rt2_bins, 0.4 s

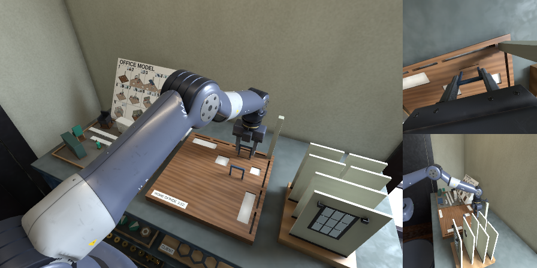R 682 -206 74, 0 0 -100, -4 -100 0, 52. Base. Camera 61 -262 660, 71 28 -65, 37 -93 1

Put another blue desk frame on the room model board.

0 129 129 126 128 128 128 144 128 128 128
